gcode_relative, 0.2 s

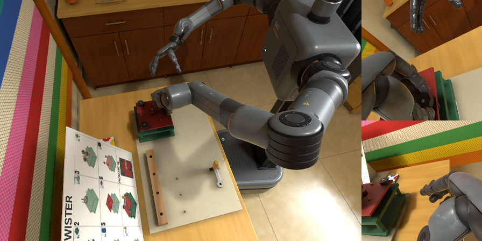R 526 -115 116, -9 80 -60, 100 9 -3, 96, tips 17 -13 122, 29 106 123, 6 107 125, -18 107 121. L 530 90 115, 0 0 -100, -50 86 0, 19, tips 17 -28 123, 25 -64 124, 6 -62 124, -13 -41 58. Base. Camera 508 615 827, -4 -55 -84, -100 4 2

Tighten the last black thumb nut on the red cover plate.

T2 G91 G1 X0.0 Y0.0 Z0.0 A0.0 B0.0 C-12.4 S4.2
T2 M100 (ring) -0.1 -1.0 -0.9
